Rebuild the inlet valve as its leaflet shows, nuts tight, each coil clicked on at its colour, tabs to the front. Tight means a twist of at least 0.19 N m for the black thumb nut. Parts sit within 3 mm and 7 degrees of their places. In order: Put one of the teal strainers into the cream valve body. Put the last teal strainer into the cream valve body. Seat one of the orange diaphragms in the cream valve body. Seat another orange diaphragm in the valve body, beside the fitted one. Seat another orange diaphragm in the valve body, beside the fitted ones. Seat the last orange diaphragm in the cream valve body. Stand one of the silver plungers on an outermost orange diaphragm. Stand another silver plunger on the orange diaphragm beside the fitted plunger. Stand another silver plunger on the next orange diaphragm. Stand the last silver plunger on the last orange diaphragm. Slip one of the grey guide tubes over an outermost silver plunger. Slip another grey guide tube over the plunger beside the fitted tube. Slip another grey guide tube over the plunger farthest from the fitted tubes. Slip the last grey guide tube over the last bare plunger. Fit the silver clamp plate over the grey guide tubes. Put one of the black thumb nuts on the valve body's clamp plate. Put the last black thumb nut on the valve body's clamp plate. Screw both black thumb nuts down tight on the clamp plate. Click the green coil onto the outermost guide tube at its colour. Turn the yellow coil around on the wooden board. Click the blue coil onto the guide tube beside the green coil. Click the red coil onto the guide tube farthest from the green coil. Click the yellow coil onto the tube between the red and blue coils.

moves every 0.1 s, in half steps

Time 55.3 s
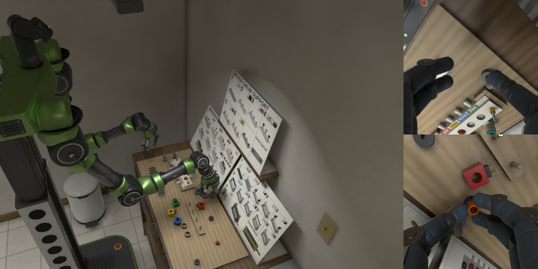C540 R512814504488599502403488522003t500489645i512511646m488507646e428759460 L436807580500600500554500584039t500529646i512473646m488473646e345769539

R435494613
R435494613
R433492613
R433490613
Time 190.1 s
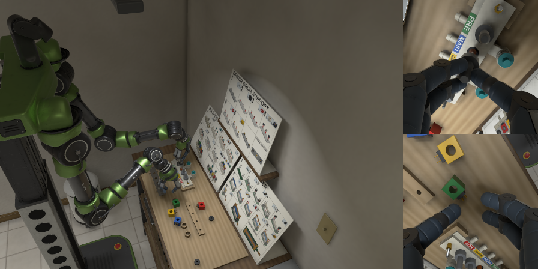C540 R467807501500600500402500521023t500480646i512520646m488520646e395769441 L480808558493599492570511570002t500508645i512488646m488489647e386762543

hold
hold
hold
L496502500
L496504502498500498500
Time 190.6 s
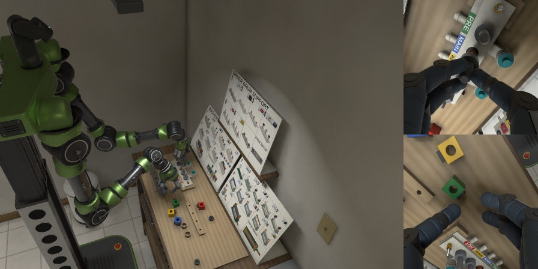C540 R467807501500600500402500521023t500480646i512520646m488520646e395769441 L480809558493599492571510570002t500508645i512488646m488489647e386762543

L496506502
L498504502
L498506500
L498510500
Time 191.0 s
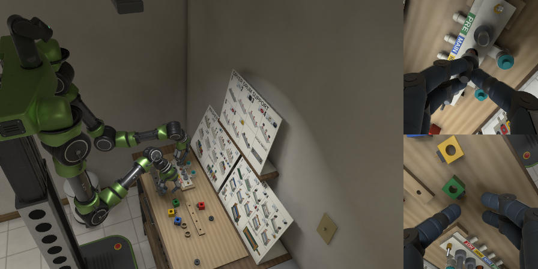C540 R467807501500600500402500521023t500480646i512520646m488520646e395769441 L480810559494599492571511570002t500508645i512488646m488489647e385762543

L498516500
L498522500
L498522500
L498516500
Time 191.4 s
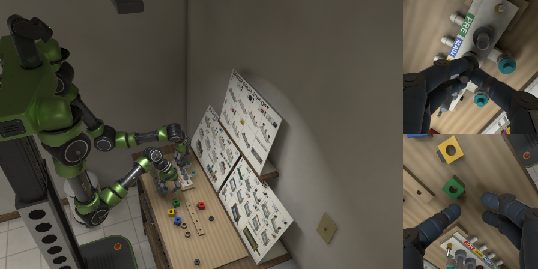C540 R467807501500600500402500521023t500480646i512520646m488520646e395769441 L480814559493599492571511570002t500508645i512488646m488489647e385762543

hold
hold
hold
L498500500500500498500
L498502500
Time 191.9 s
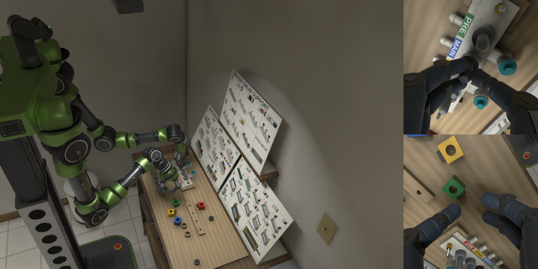C540 R467807501500600500402500521023t500480646i512520646m488520646e395769441 L480814559494599492571510570002t500508645i512488646m488489647e385762543

L496504500
L496508500
L498510500
L500510500
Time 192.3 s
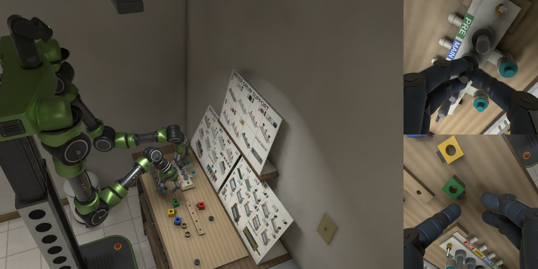C540 R467807501500600500402500521023t500480646i512520646m488520646e395769441 L480816559494599492571510570002t500508645i512488646m488489647e384762543

L500506500
hold
hold
hold
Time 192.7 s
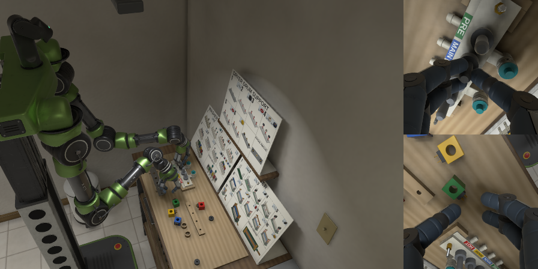C540 R467807501500600500402500521023t500480646i512520646m488520646e395769441 L480817559494599492571510570002t500508645i512488646m488489647e385762543

Lt500496498i500503499m500504498
Lt500503499i500499500m500499499
Lt500510500i500494500m500493500
Lt500511500i500493500m500492500
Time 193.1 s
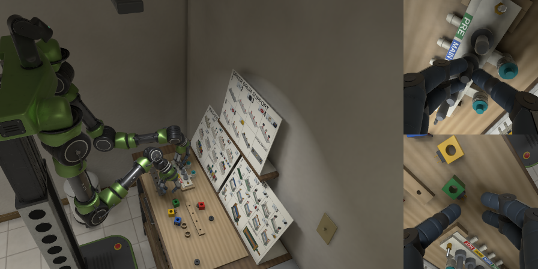C540 R467807501500600500402500521023t500480646i512520646m488520646e395769441 L480817559494599492571510570007t500511645i512487646m488488646e385762543

Lt500509500i500493500m500492500
Lt500505500i500494500m500494500
Li500497500m500497500
Li500500501m500500501
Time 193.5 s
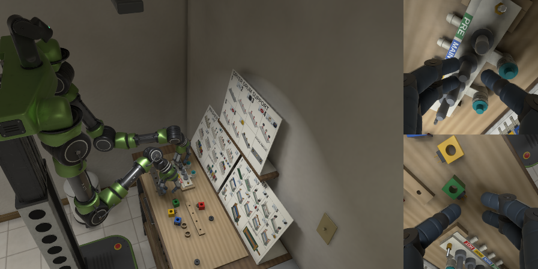C540 R467807501500600500402500521023t500480646i512520646m488520646e395769441 L480817559494599492571510570023t500521645i512480646m488480647e385762543

Li500501500m500501500
hold
Li500501500
hold
L498492498
L500482500
R496500504 L496468500
